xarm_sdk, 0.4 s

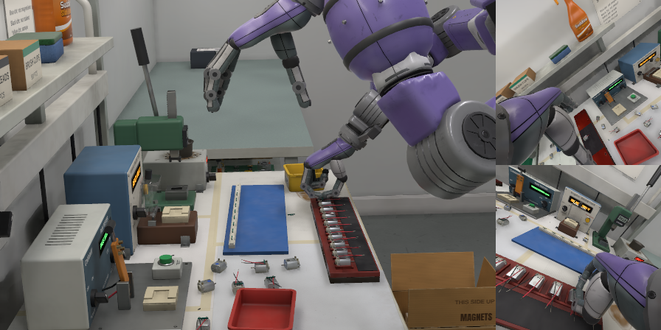R 430 -290 35, 4 13 -99, 100 -6 3, 0, tips 18 39 106, 20 51 108, 7 44 67, -10 41 60. L 534 264 370, 0 0 -100, -100 0 0, 96, tips 15 12 123, 21 -106 124, 4 -106 125, -13 -107 122. Base. Camera 491 1248 570, 6 -96 -28, -100 -5 -3
right.set_servo_cartesian([429.7, -289.6, 35.3, 178.3, -7.4, 86.8])
right.set_gripper_position(0)
right.move_thumb(17.7, 39.2, 105.9)
right.move_index(19.5, 51.4, 107.7)
right.move_middle(6.7, 44.3, 67.3)
right.move_ring(-10.0, 41.3, 60.1)
left.set_servo_cartesian([533.7, 263.8, 369.9, -179.9, -0.1, -90.0])
left.set_gripper_position(850)
left.move_thumb(15.0, 12.0, 123.1)
left.move_index(21.1, -105.7, 124.2)
left.move_middle(4.0, -106.2, 125.3)
left.move_ring(-12.6, -106.9, 121.5)
base.move(0.0, 0.0, 0.0)

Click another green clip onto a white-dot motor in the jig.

right.set_servo_cartesian([429.7, -287.7, 34.3, 178.4, -7.4, 86.7])
right.move_thumb(17.5, 41.8, 105.3)
right.move_index(19.5, 49.0, 106.0)
right.move_middle(6.6, 44.3, 67.2)
right.move_ring(-10.0, 41.3, 60.8)
left.set_servo_cartesian([534.0, 263.6, 370.2, -179.9, -0.1, -90.0])
base.move(-0.1, 0.1, 0.0)
